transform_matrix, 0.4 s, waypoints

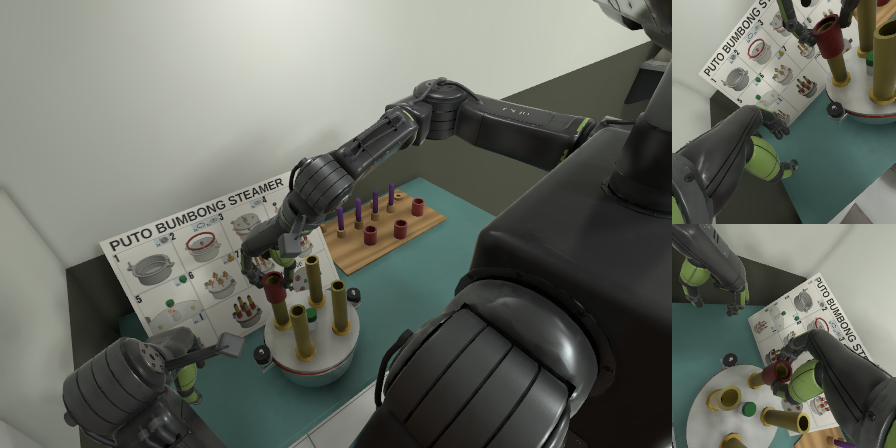R 403 191 1032, 0 1 -100, 81 58 0, 30, tips 15 24 124, 23 69 125, 6 69 126, -10 42 56, -22 42 51. L 369 369 972, 0 0 -100, -93 36 0, 41, tips 15 -19 124, 23 -75 125, 6 -75 125, -10 -40 66, -22 -39 60. Base. Camera 11 356 1470, 61 -49 -62, -66 -75 -6
right matrix: -0.583 0.813 -0.001 0.403 0.813 0.583 0.005 0.191 0.005 0.002 -1.000 1.032; gripper: 0.030; thumb: 0.015 0.024 0.124; index: 0.023 0.069 0.125; middle: 0.006 0.069 0.126; ring: -0.010 0.042 0.056; little: -0.022 0.042 0.051
left matrix: -0.355 -0.935 0.001 0.369 -0.935 0.355 0.001 0.369 -0.002 -0.001 -1.000 0.972; gripper: 0.041; thumb: 0.015 -0.019 0.124; index: 0.023 -0.075 0.125; middle: 0.006 -0.075 0.125; ring: -0.010 -0.040 0.066; little: -0.022 -0.039 0.060
base: 0.000 0.000 0.000

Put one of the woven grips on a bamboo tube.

right matrix: -0.583 0.813 -0.001 0.404 0.813 0.583 0.005 0.192 0.005 0.002 -1.000 1.022; gripper: 0.015; thumb: 0.015 0.034 0.122; index: 0.023 0.064 0.124; middle: 0.006 0.063 0.123; little: -0.021 0.041 0.051
left matrix: -0.355 -0.935 0.002 0.369 -0.935 0.355 0.003 0.369 -0.003 -0.001 -1.000 0.972; index: 0.023 -0.074 0.125; little: -0.021 -0.039 0.060
